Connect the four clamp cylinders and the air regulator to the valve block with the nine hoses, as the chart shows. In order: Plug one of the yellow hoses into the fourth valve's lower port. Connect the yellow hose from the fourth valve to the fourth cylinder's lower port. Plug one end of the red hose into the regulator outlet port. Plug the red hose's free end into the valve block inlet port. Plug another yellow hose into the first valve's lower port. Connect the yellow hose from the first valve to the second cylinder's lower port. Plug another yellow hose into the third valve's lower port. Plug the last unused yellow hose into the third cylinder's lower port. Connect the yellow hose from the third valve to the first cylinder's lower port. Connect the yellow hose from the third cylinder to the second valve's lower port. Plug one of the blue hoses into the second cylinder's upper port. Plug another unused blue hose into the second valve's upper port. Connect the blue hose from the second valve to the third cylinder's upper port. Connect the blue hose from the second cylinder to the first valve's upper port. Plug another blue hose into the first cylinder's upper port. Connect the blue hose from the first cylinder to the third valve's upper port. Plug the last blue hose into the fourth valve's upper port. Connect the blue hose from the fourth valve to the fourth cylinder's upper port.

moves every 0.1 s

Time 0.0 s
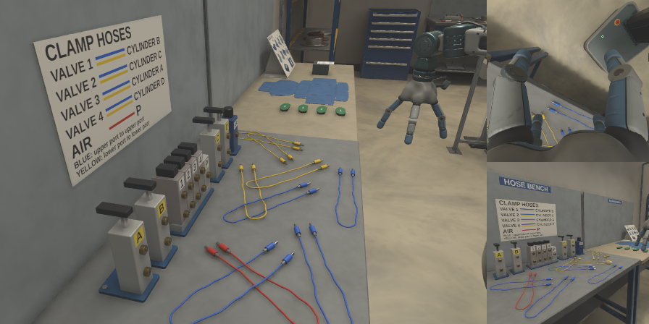C528 R635615512500600500454500411160t500407658i593500658m500593658r407500658e679542456

hold
B500500497
B500500491
B500500487
B501500491
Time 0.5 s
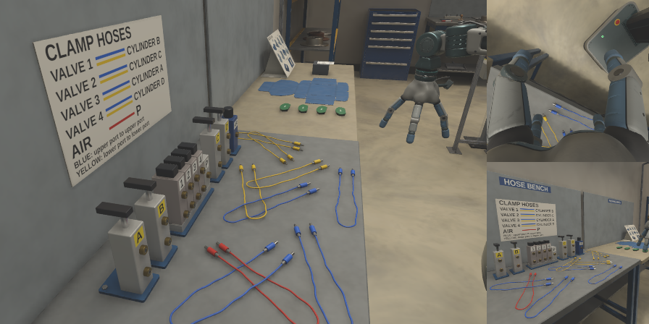C528 R638615514500600500452500412160t500407658i593500658m500593658r407500658e680542456

B508500498
B520500501
B534500501
B546500501
B554500501
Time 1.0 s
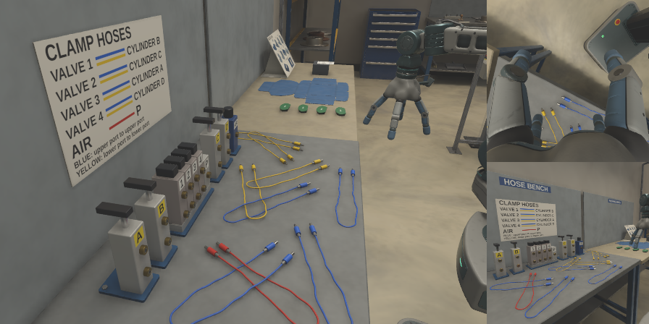C528 R623615522500600500452500412160t500407658i593500658m500593658r407500658e668542463

B557500500
B557500500
B553500500
B545500500
B534500500
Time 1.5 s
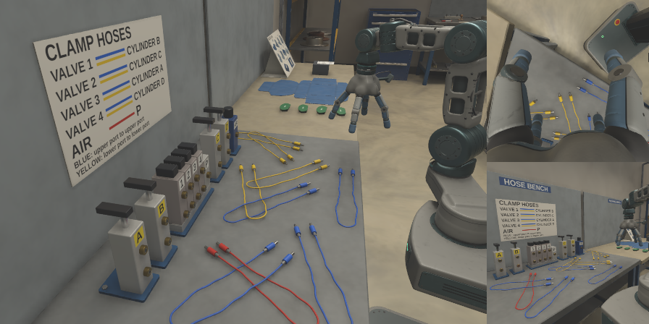C528 R598615536500600500452500412160t500407658i593500658m500593658r407500658e643542477

B520500500
B507500503
B500500515
B499500533
R498500499 B500500550
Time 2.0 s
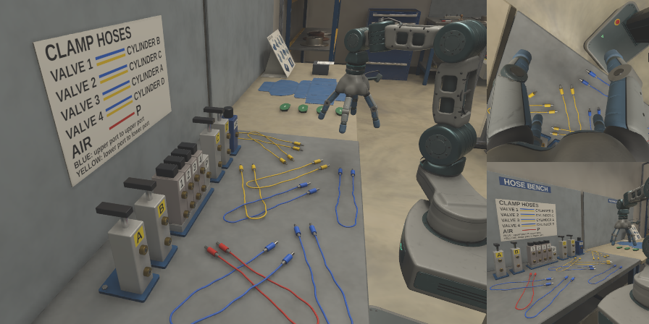C528 R588615533500600500458500409160t500407658i593500658m500593658r407500658e636542479

R498500499 B500500558
B500500558
B499500551
B499500537
B500500519
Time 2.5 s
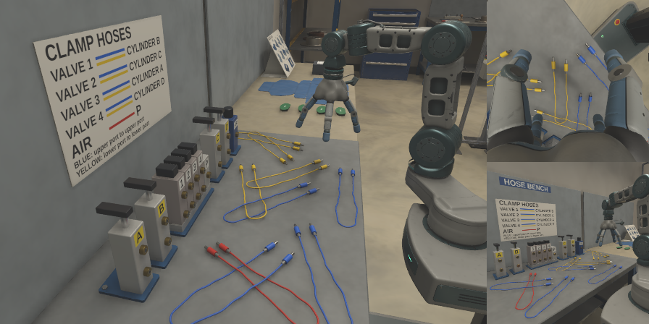C528 R569615520500600500475500403160t500407658i593500658m500593658r407500658e625542475

R501500501
hold
hold
hold
hold
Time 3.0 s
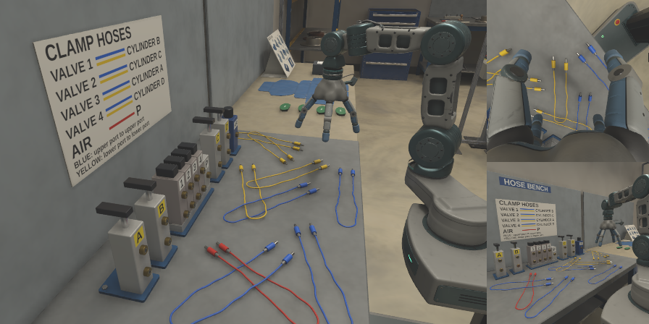C528 R569615520500600500475500403160t500407658i593500658m500593658r407500658e625542475

R500499500
R500494500e500494500
R500485500e500485500
R500478500e500479500
R500474500e500478500
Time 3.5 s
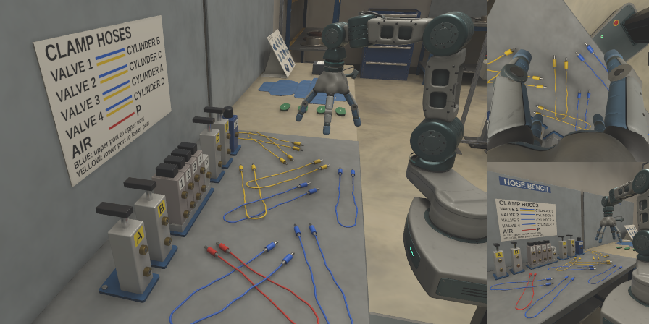C528 R569608520500600500475500403160t500407658i593500658m500593658r407500658e625537475

R500474500e500478500
R499476500e500478500
R499479499e499478500
R500485500e500478500
R500493500e500487500
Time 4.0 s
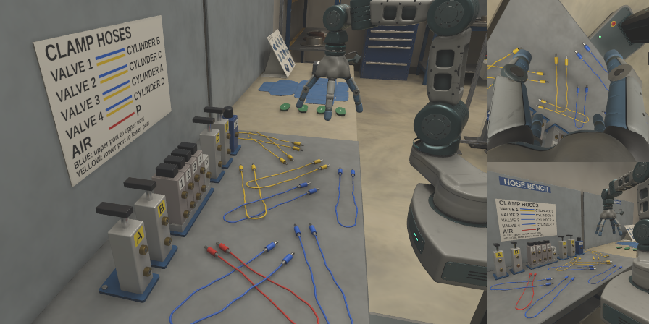C528 R569597520500600500475500403160t500407658i593500658m500593658r407500658e625525475

hold
hold
R500499500
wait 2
Rt500505500i500500499m500500499r500500499
Rt500524506i484500505m500484505r516500505
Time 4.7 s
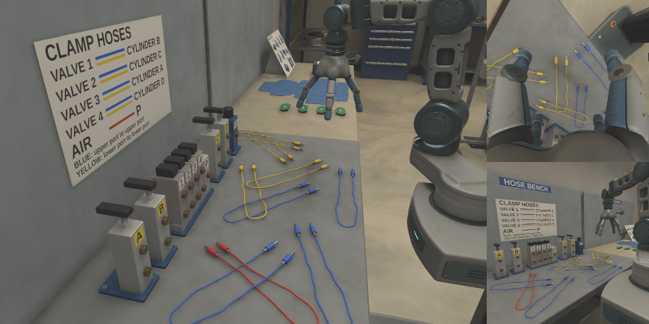C528 R569597520500600500475500403160t500408658i593500657m500593657r407500657e625525475

Rt500528506
Rt500528504i484500505m500484505r516500505
Rt500529500i484500503m500484503r516500503
Rt500526498i487500502m500484503r516500503
Rt500520496i490500501m500484502r516500502
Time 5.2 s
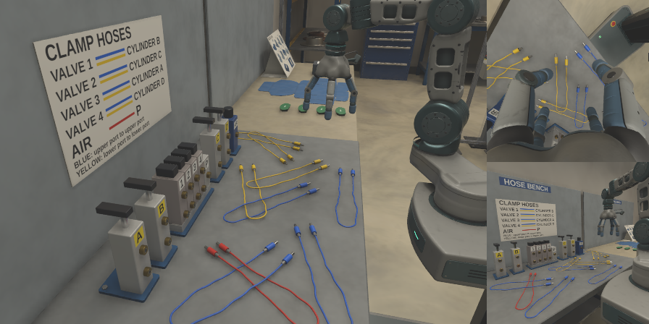C528 R569597520500600500475500403095t500454663i569500664m500569664r431500664e625525475

Rt500514495i492500500m500484501r516500501
Rt500509496i494500500m500484500r516500500
Ri494500500m500487500r516500500
Ri494500499m500490499r516500499
Rm500493499r516500498
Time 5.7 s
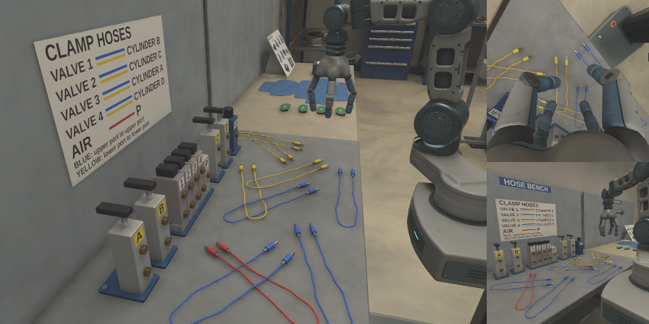C528 R569597520500600500475500403059t500469658i559500664m500548665r455500665e625525475

Ri496500499m500495498r516500497
Ri495500499m500495499r510500498
Ri495500499m500495498r515500496
Ri495500499m500495498r515500495
Ri495500499m500496498r515500495
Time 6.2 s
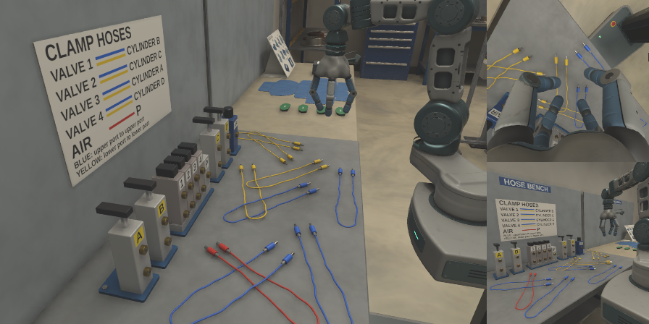C528 R569597520500600500475500403051t500469658i552500662m500539662r477500660e625525475

Ri496500498m500496498r515500494
Ri496500498m500496498r514500493
Ri496500498m500496498r514500493
Ri495500498m500496498r513500492
Ri495500498m500496498r513500491
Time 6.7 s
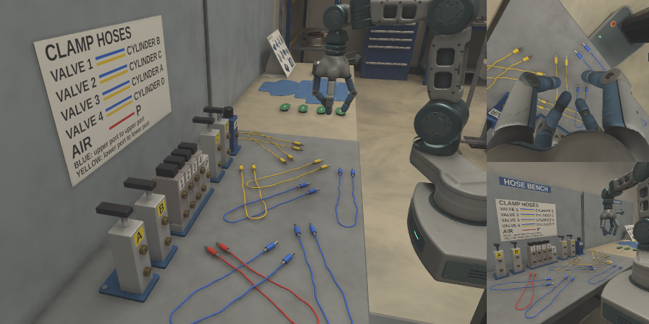C528 R569597520500600500475500403045t500469658i545500659m500533659r498500651e625525475

Ri496500498m500497498r512500491
Rr512500490
Rr511500489
Rr511500489
Rt500511500m500494501r502500496
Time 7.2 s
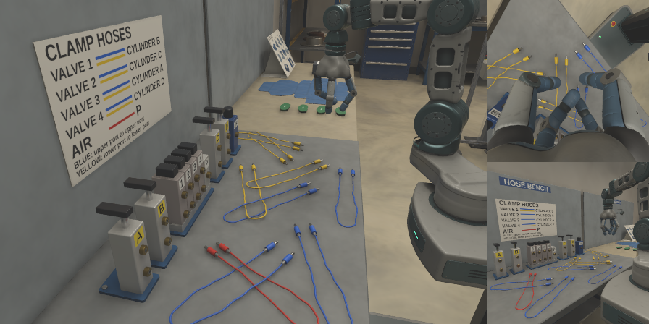C528 R569597520500600500475500403042t500469658i541500658m500530657r516500635e625525475

Rt500512500r505500492
Rt500510500m500494501r504500493
Rm500492499r505500492
Rm500493499r503500493
Rr502500494
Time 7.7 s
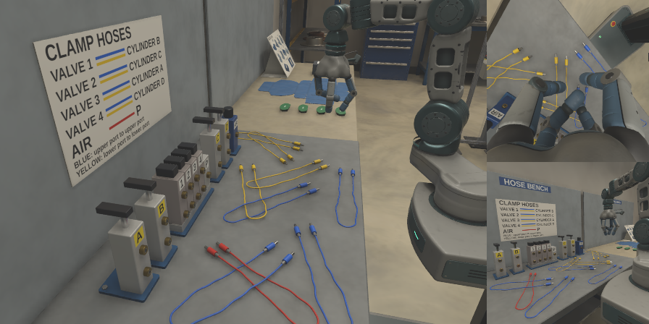C528 R569597520500600500475500403019t500482658i541500658m500520658r522500625e625525475

Rr502500494
Rr501500494
Rr501500494
Rr501500495
Rr501500495
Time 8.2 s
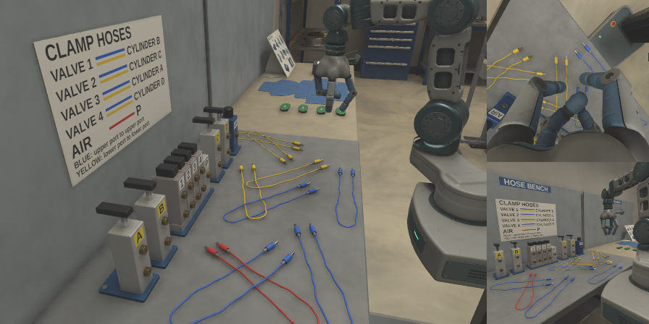C528 R569597520500600500475500403017t500482658i541500658m500518657r524500616e625525475

Rr501500495
Rr500500495
Rr500500495
R498501500500504500500r500500495
R495502500500512500500r500500495
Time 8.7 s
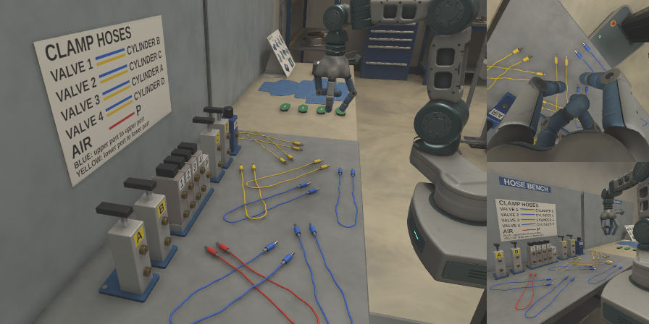C528 R569597520500600500473500404017t500482658i541500658m500518657r525500609e625525475

R490505499501522500500r500500495
R486507499501532500500r500500495
R483508499501538500500r499500495
R483509499501540501500r499500495
R483509498501540501500r499500496
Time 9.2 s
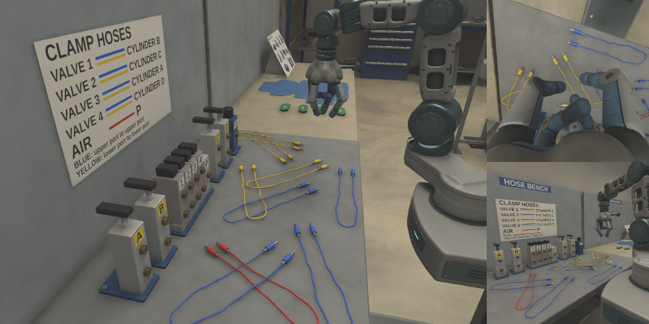C528 R562601519500600501425501433017t500482658i541500658m500518657r524500601e618525475

R483509498501540501500
R482509499501540501500
R482509499501540501500
R483509499501540501500
R483509498501540502500
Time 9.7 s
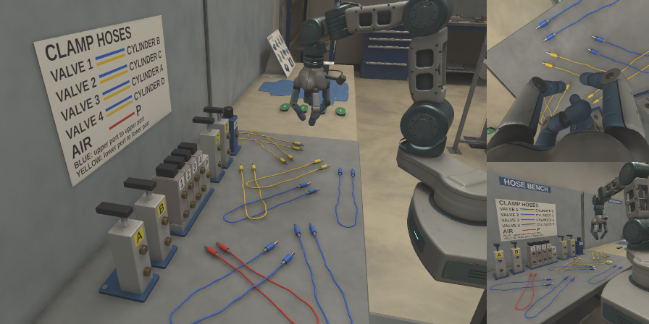C528 R552606519500600503400500501017t500482658i541500658m500518657r523500599e609526475

R483510498500540502500
R483510498500540502500e485502503
R482510499501540501500e484503503
R483510499501540502500
R482510498501540502500
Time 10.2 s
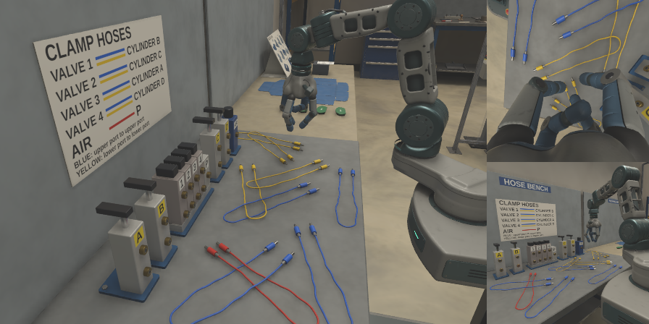C528 R543611518500600504426497567017t500482658i541500658m500518657r523500599e600527476

R483511499501540502500
R483511499501540502500
R483511499501540503500
R483512498501540503500
R483512498501540503500
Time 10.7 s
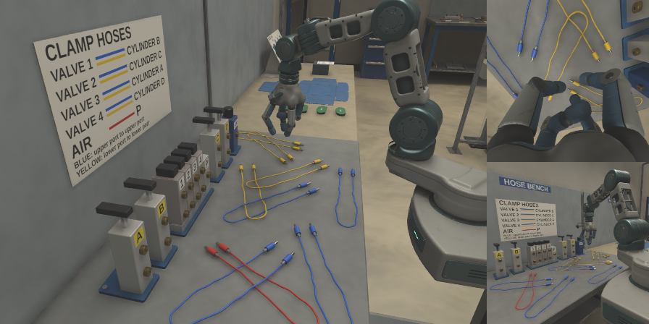C528 R534617517500600505491495599017t500482658i541500658m500518657r523500599e591529475

R482512499501540503500
R482512499501540503500
R483513499501540503500
R483514499501540503500
R482514499501540503500
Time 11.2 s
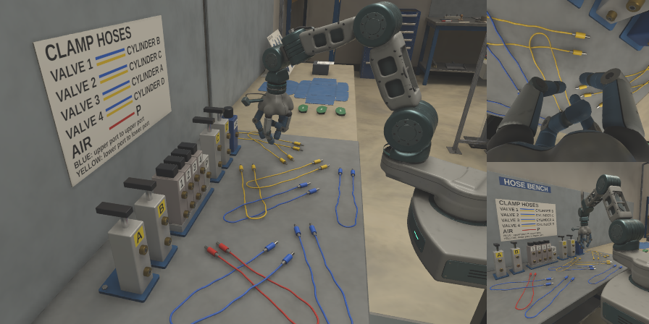C528 R525624517500600507560494580017t500482658i541500658m500518657r523500599e580532475

R481515498501539503500
R481517498501539504500
R480520499501540504500e481511503
R480523501501535504500
R482527502500525503500
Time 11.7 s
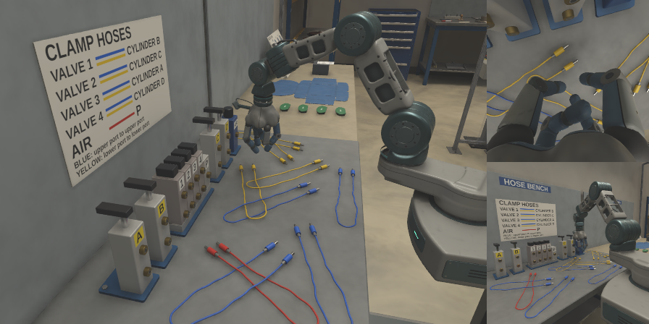C528 R515634517500600509598498522017t500482658i541500658m500518657r523500599e569537476

R485526501500514502500
R489520501501506501500
R494512502
R498505501
hold
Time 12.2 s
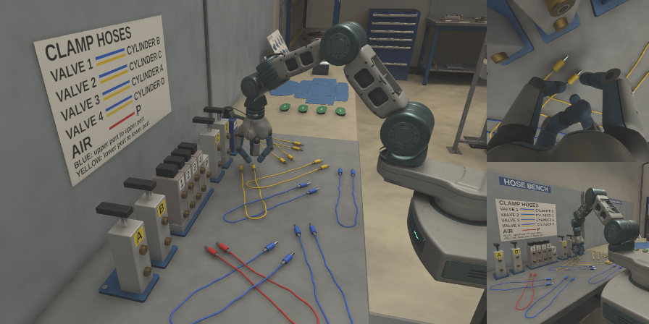C528 R510643517499600509600500509017t500482658i541500658m500518657r523500599e563543477

hold
hold
hold
R500505500
R499511500499501500500
R499515501
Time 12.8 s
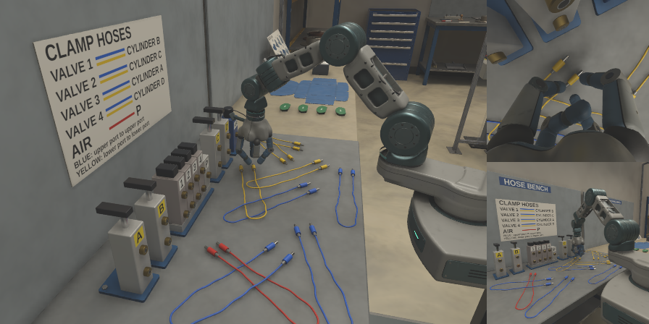C528 R510645517499600509600500509017t500482658i541500658m500518657r523500599e562544478

R499516501500501500500
R500513501
R500509500
R500505500
R500503500
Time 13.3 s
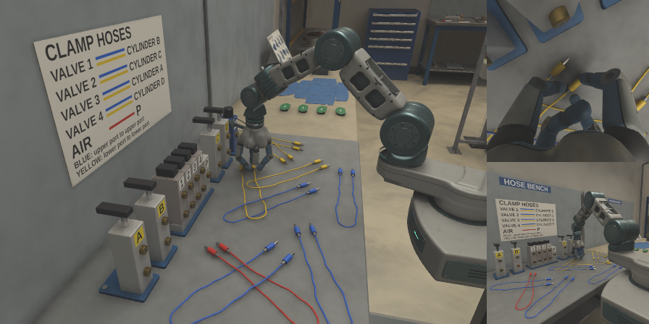C528 R509651518499600509600500508017t500482658i541500658m500518657r523500599e560546479

hold
R500501500i499500500
hold
Ri498500500
hold
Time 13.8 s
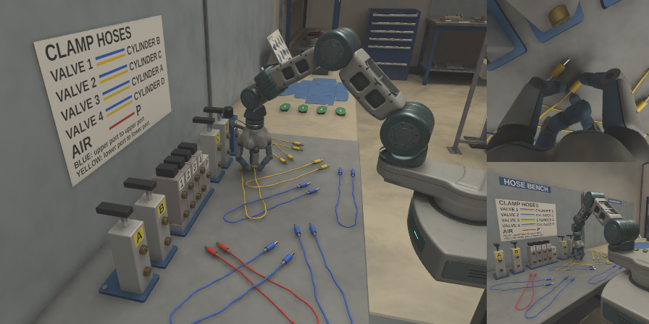C528 R509651518499600509600500508017t500482658i541500658m500518657r523500599e560546479

hold
hold
R500501500i499500499
Ri500500499
hold
